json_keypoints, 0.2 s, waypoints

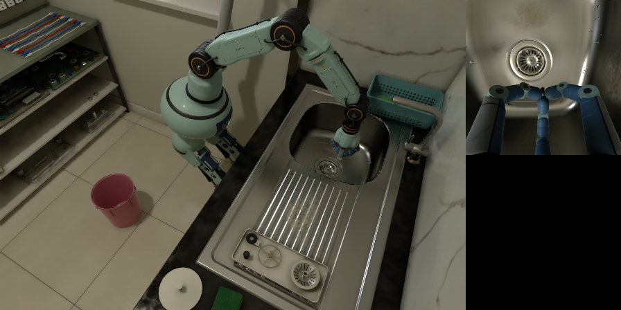R 566 1 765, 4 0 -100, 86 -52 4, 5, tips 0 -11 132, 11 5 132, -7 4 130. Base. Camera 559 -893 1714, -31 56 -77, 88 47 -1
{"arm": {"points": [560.7, 1.0, 884.4, 555.3, 7.5, 764.1, 576.5, -5.2, 765.0], "thumb": [0.0, -11.0, 132.3], "index": [10.5, 5.5, 132.0], "middle": [-7.3, 3.8, 130.2]}, "base": [0.0, 0.0, 0.000]}

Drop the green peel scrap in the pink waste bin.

{"arm": {"points": [547.6, -13.1, 933.5, 541.1, -7.4, 813.4, 558.1, -18.1, 813.7], "thumb": [0.0, -7.8, 130.0], "index": [4.5, 0.5, 127.0], "middle": [-5.3, 2.9, 128.5]}, "base": [-0.1, -0.1, 0.000]}
